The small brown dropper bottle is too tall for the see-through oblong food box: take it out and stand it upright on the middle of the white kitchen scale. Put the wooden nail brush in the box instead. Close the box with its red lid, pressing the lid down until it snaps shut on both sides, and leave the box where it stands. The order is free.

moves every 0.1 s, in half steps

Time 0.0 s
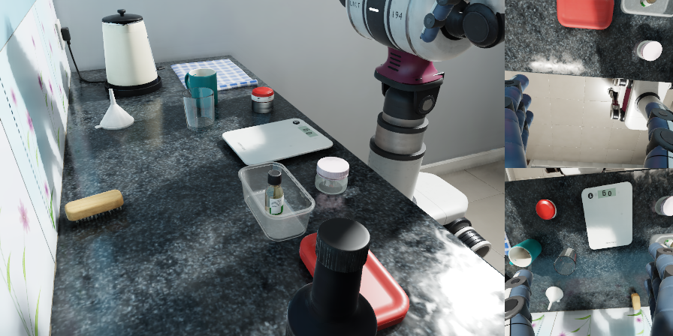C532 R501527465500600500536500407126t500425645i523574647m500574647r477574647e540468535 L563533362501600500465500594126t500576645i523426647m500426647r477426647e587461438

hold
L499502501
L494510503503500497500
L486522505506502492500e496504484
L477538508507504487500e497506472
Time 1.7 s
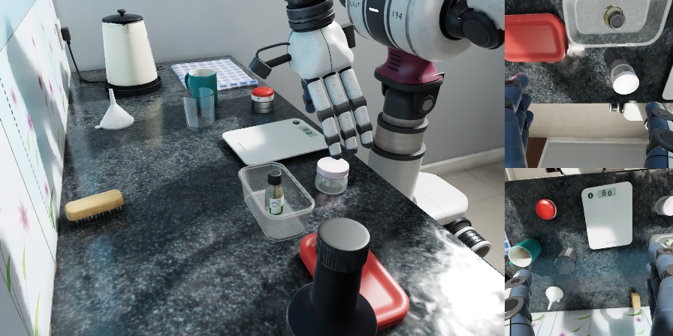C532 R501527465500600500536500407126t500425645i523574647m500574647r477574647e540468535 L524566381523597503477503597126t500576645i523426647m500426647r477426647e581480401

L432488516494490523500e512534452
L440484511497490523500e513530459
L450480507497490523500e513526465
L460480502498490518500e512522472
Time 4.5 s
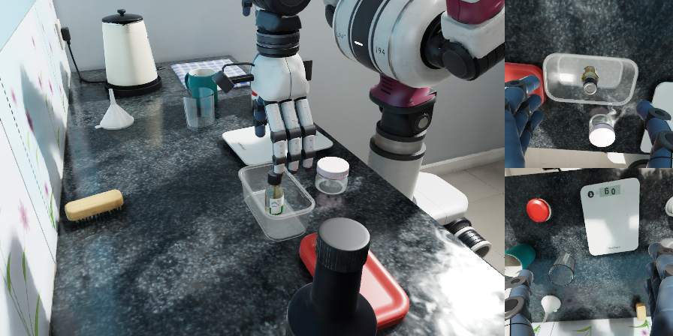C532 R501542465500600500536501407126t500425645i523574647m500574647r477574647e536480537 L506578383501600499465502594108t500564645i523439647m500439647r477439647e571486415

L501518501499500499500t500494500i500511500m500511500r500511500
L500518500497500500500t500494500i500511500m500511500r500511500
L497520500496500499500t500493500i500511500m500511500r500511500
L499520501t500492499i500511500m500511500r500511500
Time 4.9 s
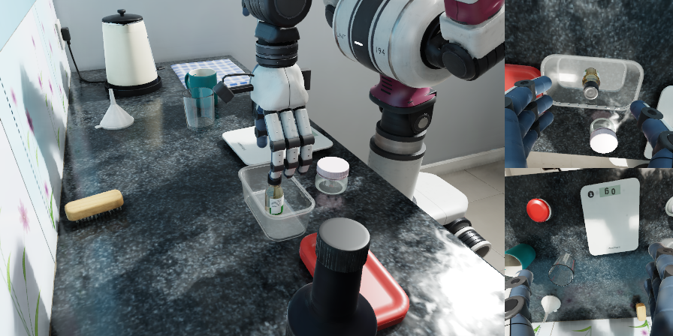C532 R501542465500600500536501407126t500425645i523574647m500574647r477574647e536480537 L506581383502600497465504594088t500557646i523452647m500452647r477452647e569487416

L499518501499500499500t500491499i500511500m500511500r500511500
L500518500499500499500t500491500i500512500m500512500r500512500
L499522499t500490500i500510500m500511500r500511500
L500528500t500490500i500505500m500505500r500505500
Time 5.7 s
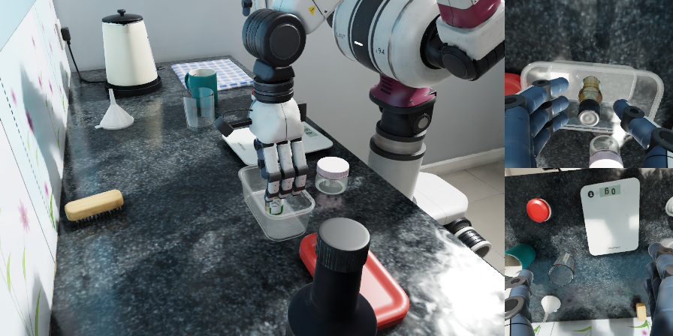C532 R501542465500600500536501407126t500425645i523574647m500574647r477574647e536480537 L506596383503600496465505594050t500537645i523469647m500469647r477469647e563492415

L499528501t500495500i500500499m500500499r500500499
Lt500495500i500502500m500501500r500501500
Lt500499500i500499500m500498500r500498500
L500500500t500498499i500501500m500501500r500501500
Lt500495499i500503500m500503500r500503500
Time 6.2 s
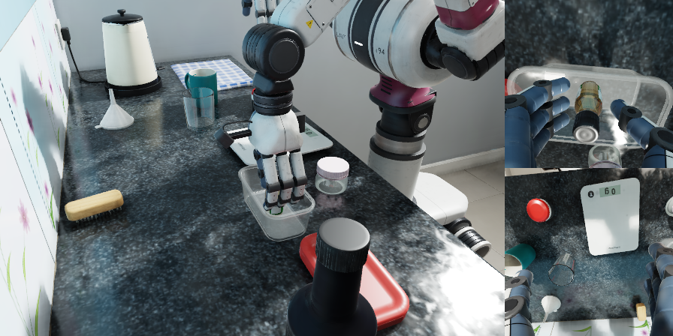C532 R501542465500600500536501407126t500425645i523574647m500574647r477574647e536480537 L506599383503600496465505594046t500534645i523470646m500470646r477470646e562493414

Lt500494500i500506500m500505500r500505500
Lt500489500i500510500m500510500r500510500
Lt500490500i500505500m500504500r500504500
Lt500496500i500505500m500504500r500504500
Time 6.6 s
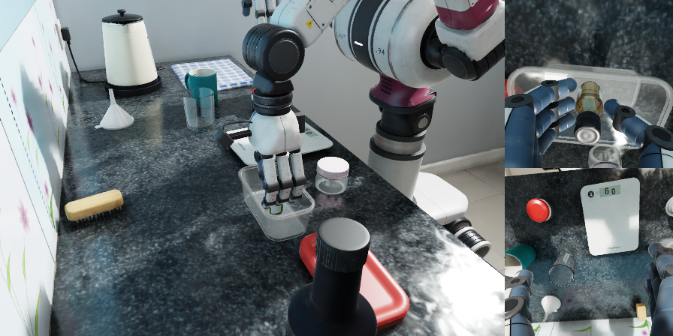C532 R501542465500600500536501407126t500425645i523574647m500574647r477574647e535480537 L506599383503600496465505594030t500525644i523478646m500477646r477478646e562493414

Lt500501500i500501500m500500501r500499500
Lt500498500i500502500m500503500r500501500
Lt500493498i500503499m500505498r500503499
Lt500490497i500504499m500506498r500505499
hold
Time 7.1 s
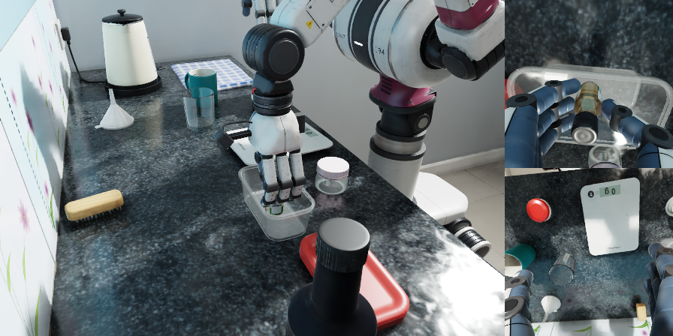C532 R501542465500600500536501407126t500425645i523574647m500574647r477574647e535480537 L506599383503600496465505594027t500522644i523482646m500477647r477481645e562493414

L500486500i500503499m500508498r500504499
L500466500t500493498i500503499m500509498r500503500e516486504
L500440500m500510498e525478509
L503420500499500499500e531472512
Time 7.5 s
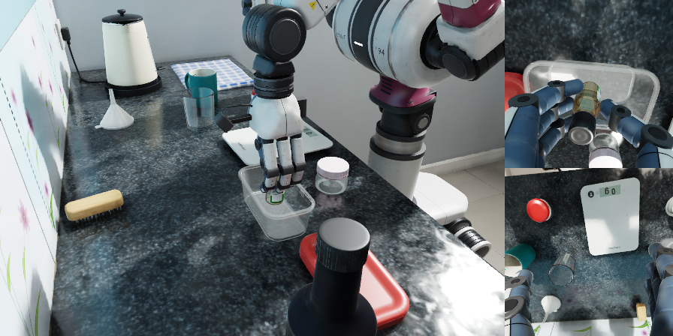C532 R501542465500600501536501407126t500425645i523574647m500574647r477574647e535480537 L506590383503600496465505594027t500521644i523485645m500476647r477484645e564490415

L501422499t500493498i500501500m500511497
L500436500i500501500r500501500
L500464500
hold
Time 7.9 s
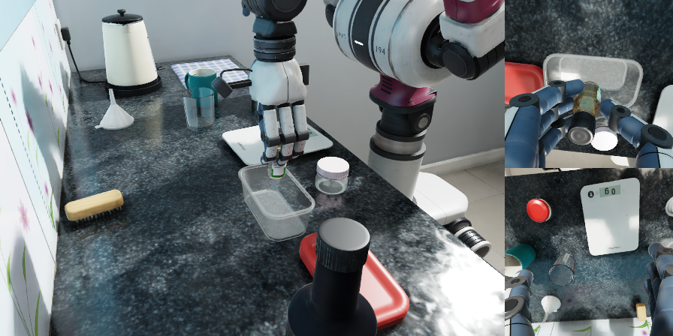C532 R501542465500600500536501407126t500425645i523574647m500574647r477574647e536480537 L506579383503600495466506594027t500521644i523486645m500476647r477485645e569486418

hold
hold
R494500520e491500520 L500498525500498500500
R485502537e484498538 L499498551
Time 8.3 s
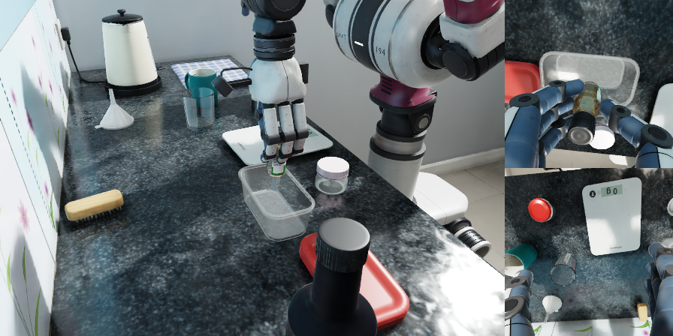C532 R500542467500600501536501407126t500425645i523574647m500574647r477574647e535480538 L506579386503600495465505593027t500521644i523486645m500476647r477485645e569486419

R481502546e483498545 L501498578500498500500
R482500548e483498545 L505498593
R484500546e483500545 L506498600501496499500
R484500546e484502546 L504498605e512484541
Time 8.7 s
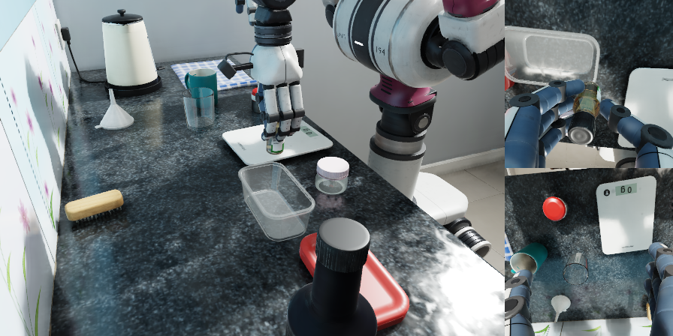C532 R496542477500600500536500407126t500425645i523574647m500574647r477574647e531479548 L507579406504600495463506593027t500520644i523486645m500476647r477485645e570482430

R483502545e485504542 L502498602501496499500e524492485
R487502541e487504541 L502498593503496500500e524498459
R487500538e483506542 L500498592e512500475
R485498539e477512542 L499498602503498500500e500500503
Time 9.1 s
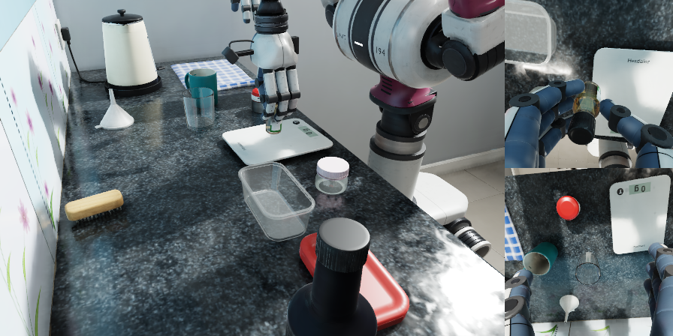C532 R493542486500600500536500407126t500425645i523574647m500574647r477574647e528480557 L507578426504600496461505592027t500520644i523486645m500476647r477485645e574480428

R488498531e480512531 L497500606501496499500e491500523
L499506602503496497500e487500532
L502528582e477506525
L501556561503498500500e466514517
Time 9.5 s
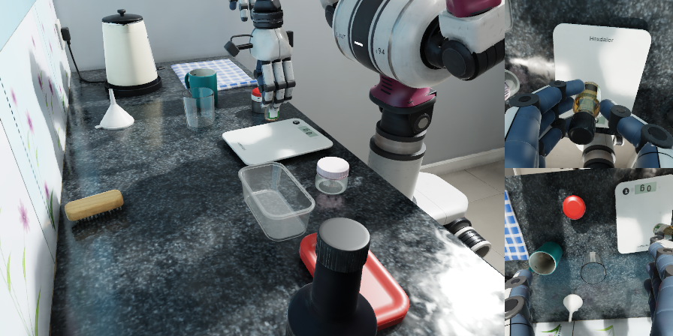C532 R492542488500600500536501407126t500425645i523574647m500574647r477574647e525482561 L507582446505600497459505591027t500520644i523486645m500476647r477485645e571481433

L500566537e463518511
R497502500 L498562516
L501546504
L503532500t500493499m500512497
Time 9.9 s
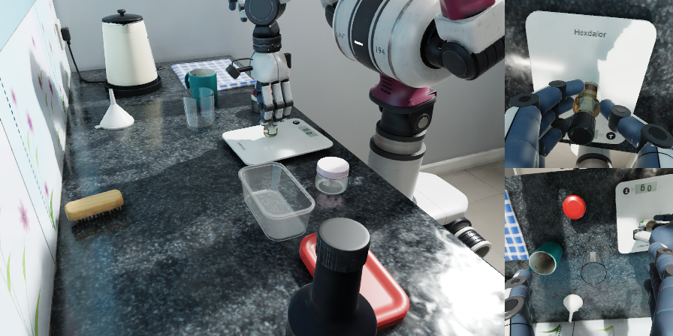C532 R492542488500600501536501407126t500425645i523574647m500574647r477574647e525482561 L507594449505600497459505591027t500520644i523486645m500476647r477485645e564484436

L503520500
hold
hold
Lt500493498i500501500m500511497
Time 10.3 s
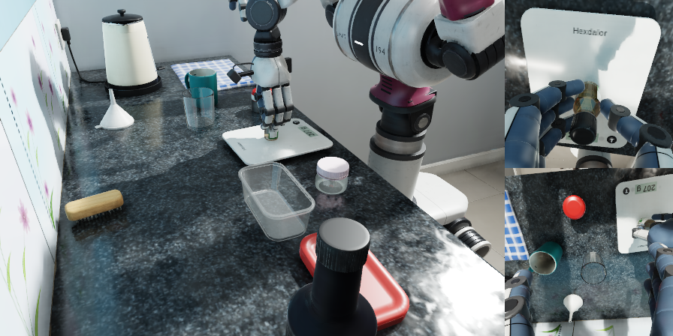C532 R492542488500600500536501407126t500425645i523574647m500574647r477574647e525482561 L507596449505600497459504591027t500521645i523486645m500477647r477485645e563485436

Lt500498500i500494503m500506499r500493503
Lt500514505i500475508m500490503r500470506
Lt500537506i500437499m500467504r500442500
Lt500547501i500430489m500461502r500432489
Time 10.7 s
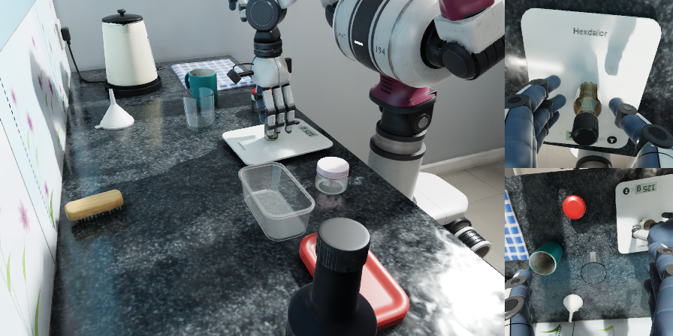C532 R492542488500600500536501407126t500425645i523574647m500574647r477574647e525482561 L507596449505600497459504591066t500541651i523445652m500457652r477444651e563485436

Lt500540496i500447484m500461496r500448484
Lt500526494
Li500487491r500487491
Lt500507497i500490492r500494495
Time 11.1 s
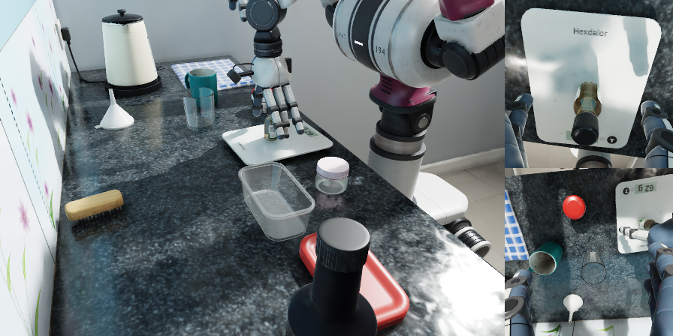C532 R492542488500600500536501407126t500425645i523574647m500574647r477574647e525482561 L507596449505600497459504591126t500572646i523405635m500427647r477404635e563485436

Lt500504498i500491493r500495496
L499480499t500503499i500494495r500496497
L497452500r500493494
L493424496r500496496
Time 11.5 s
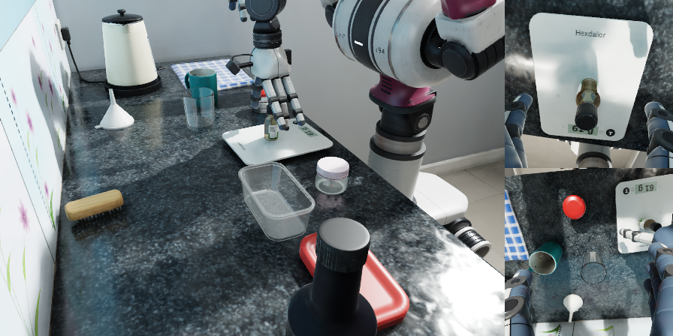C532 R492542488500600500536501407126t500425645i523574647m500574647r477574647e525482561 L507589449505600497459504591126t500576645i523398629m500427647r477399631e566483436

L489410491t500498500m500501500r500497497e537482486
L471424473497500506500t500489500m500510500e524490482
L444452448494498514500t500488500m500511500
L426478433491498520500t500489499m500510499
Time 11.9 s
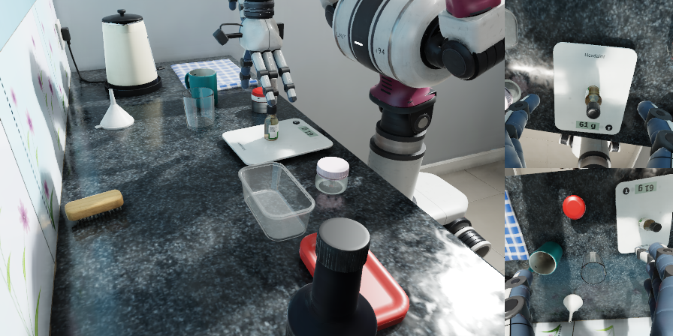C532 R492542488500600500536501407126t500425645i523574647m500574647r477574647e525482561 L498575441498600495458504590111t500565645i523397629m500437647r477398629e571481433

L422494431491498520500t500492499m500510499
L420502430491496520500t500493500m500511500
L417504427490496521500t500494500m500512500e469524483
L417506424490498521500t500494500m500512500
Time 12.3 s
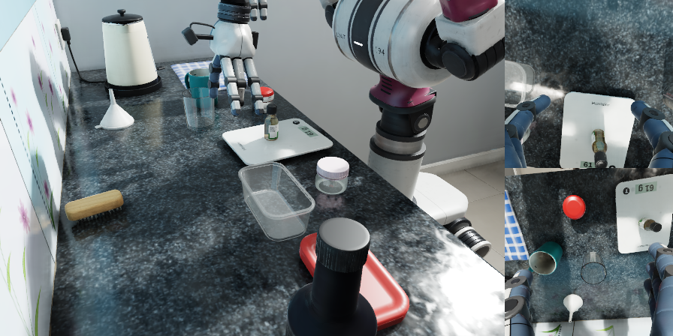C532 R492542488500600500536501407126t500425645i523574647m500574647r477574647e525482561 L481575426485598488455503589090t500558645i523397629m500450647r477398629e565485430

L416506426491498523500t500493500m500512500
L416508428490496524500t500492500m500511500
L417512433488496525500t500491500m500505500
L417522433490498521500t500491500m500505500e458542485
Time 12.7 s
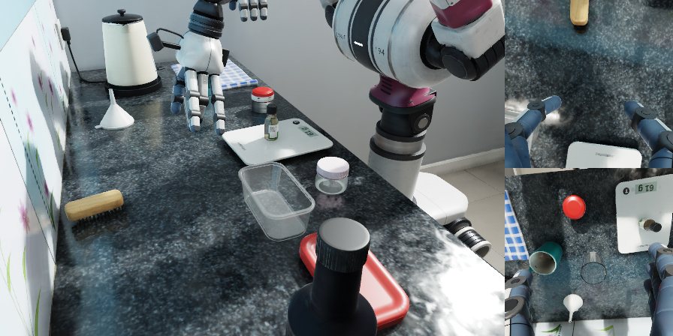C532 R492542489500600500536501407126t500425645i523574647m500574647r477574647e525482561 L463577411470594482453502588071t500549645i523397629m500461647r477398629e557492427

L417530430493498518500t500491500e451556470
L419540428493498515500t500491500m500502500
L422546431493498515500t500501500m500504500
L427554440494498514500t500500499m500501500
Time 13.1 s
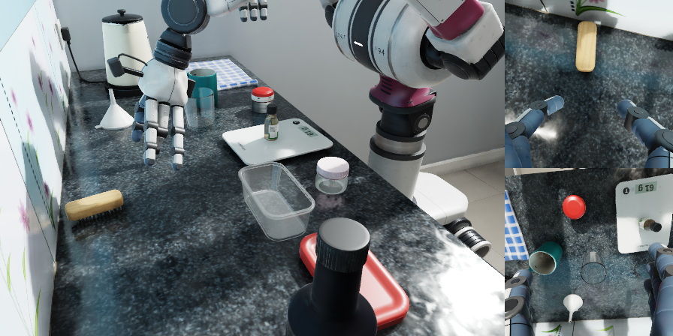C532 R492542488500600500536501407126t500425645i523574647m500574647r477574647e525482561 L447585397461589477452501587062t500543645i523397629m500464647r477398629e546505421

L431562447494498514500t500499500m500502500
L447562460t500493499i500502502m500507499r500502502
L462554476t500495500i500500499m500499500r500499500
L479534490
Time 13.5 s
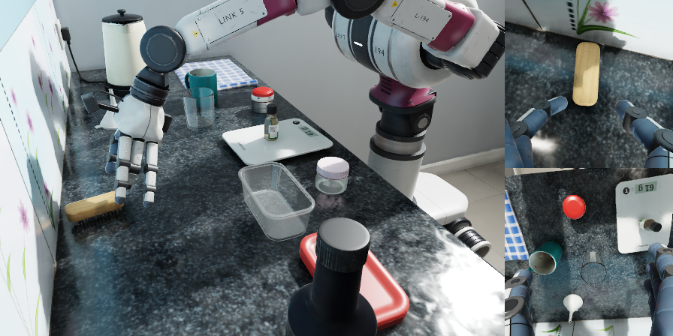C532 R492542488500600500536501407126t500425645i523574647m500574647r477574647e525482561 L437596389458587476451501587055t500539645i523399630m500467646r477397629e538521418

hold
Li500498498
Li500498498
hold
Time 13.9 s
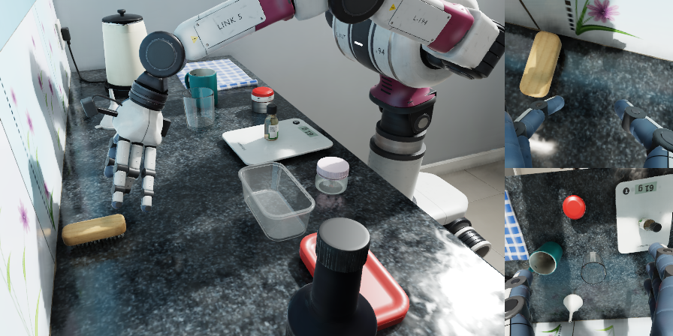C532 R492542488500600500536501407126t500425645i523574647m500574647r477574647e525482561 L436597389457587475451501587057t500539645i523402633m500464647r477398630e537523419

hold
Li500498498
L503500494500502500500t500499500i500495496m500502500r500499499
L510498476500506500500t500495500i500496497m500508499r500501500
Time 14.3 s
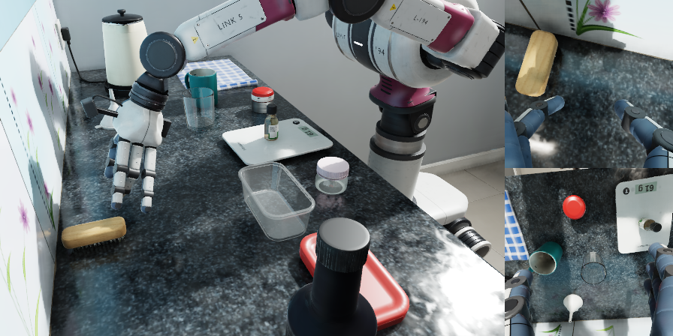C532 R492542489500600500536501407126t500425645i523574647m500574647r477574647e525482561 L437597388457587476452501588056t500538645i523401633m500465647r477399631e537522418

L519494456501510499500t500499500i500495496m500502500r500499499
L525492437501516499500t500499500i500497497m500499500r500497497
L529496427503518497500r500497498
L525502425503518497500i500498498r500496496
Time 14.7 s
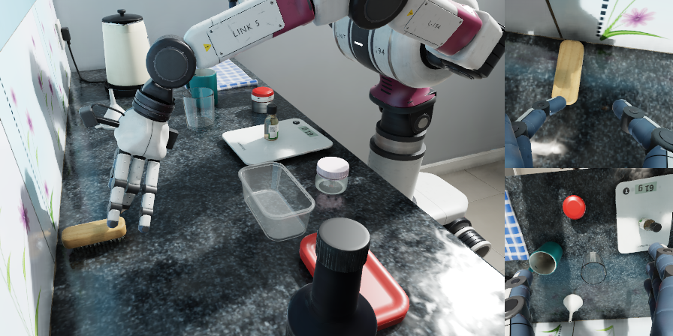C532 R492542489500600500536500407126t500425645i523574647m500574647r477574647e525482561 L442595375456588482462500592053t500537645i523400632m500466646r477399631e542522408

L516512437501514496500r500497498
L500524460m500499500
L487534484500502500500t500499500i500498498m500501500
L483534494t500496499i500499499m500506499r500502501
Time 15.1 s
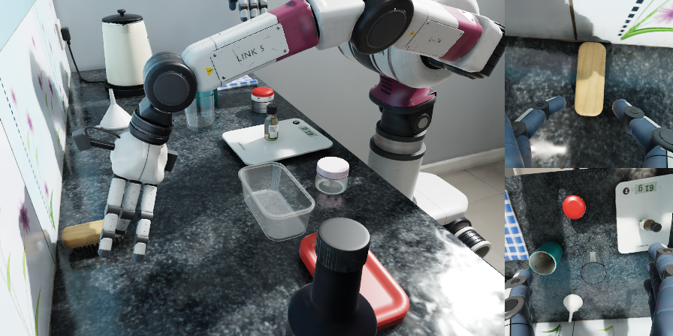C532 R492542488500600500536501407126t500425645i523574647m500574647r477574647e525482561 L442601368456588484467500594053t500536645i523400631m500466646r477398630e542530402

L484526496t500499500i500498498m500501500r500500499
L490514498t500495499i500498498m500506499r500500499
Lt500499501i500496496m500499501r500496496
Lt500499500r500496496
